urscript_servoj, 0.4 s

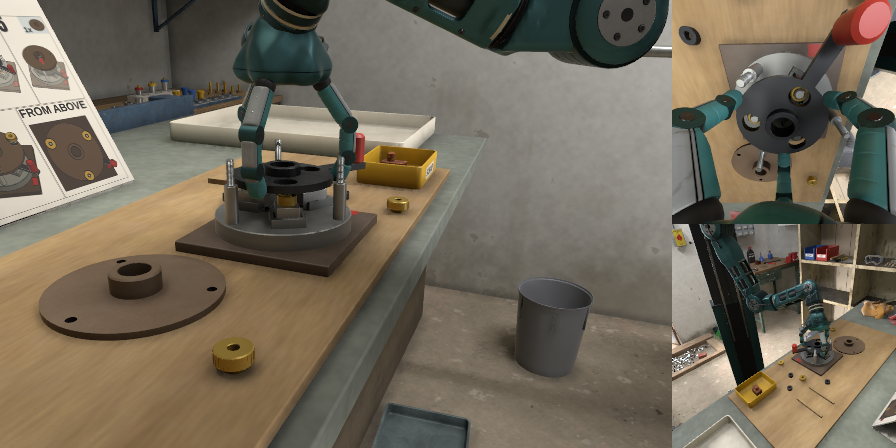R joints -44 16 96 -32 -88 -130, 427 252 88, 0 0 -100, -98 21 0, 103, tips 0 -61 153, 50 29 153, -52 30 152. Torso joints 794. Base. Camera 21 681 237, 58 -74 -34, -78 -62 2
servoj([-0.7664, 0.2846, 1.6805, -0.5636, -1.5345, -2.2668])
rq_move(77)
set_thumb([0.000, -0.061, 0.153])
set_index([0.050, 0.029, 0.153])
set_middle([-0.052, 0.030, 0.152])
set_torso([0.794])
set_base([0.000, 0.000, 0.0000])

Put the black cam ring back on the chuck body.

servoj([-0.7665, 0.2760, 1.6590, -0.5642, -1.5084, -2.2553])
rq_move(102)
set_thumb([0.000, -0.038, 0.151])
set_index([0.024, 0.008, 0.148])
set_middle([-0.024, 0.009, 0.148])
set_base([0.000, 0.000, 0.0001])
